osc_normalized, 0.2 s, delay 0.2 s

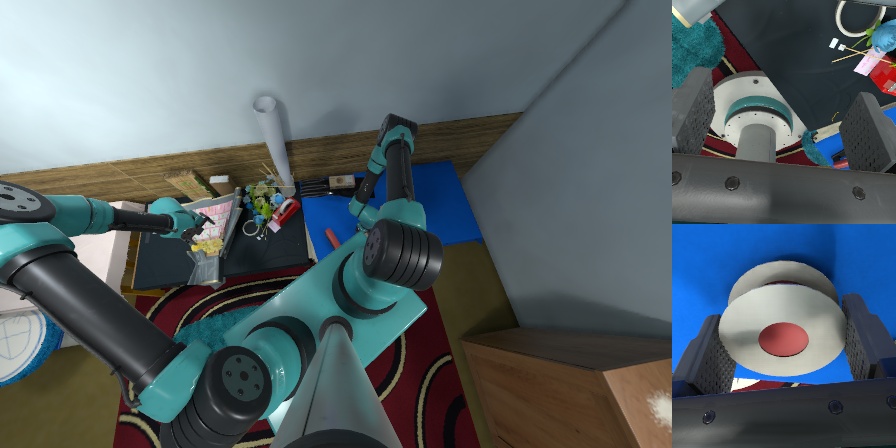R 235 -402 41, 0 0 -100, -18 -98 0, 77. L 593 216 299, 1 0 -100, 35 -94 0, 94. Camera 14 -34 1165, 29 -22 -93, -61 -79 0

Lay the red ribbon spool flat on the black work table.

[0.104, 0.215, 0.137, 0.001, -0.002, -0.014, -0.59, 0.000, 0.000, 0.000, 0.000, 0.000, 0.000, -1.00]
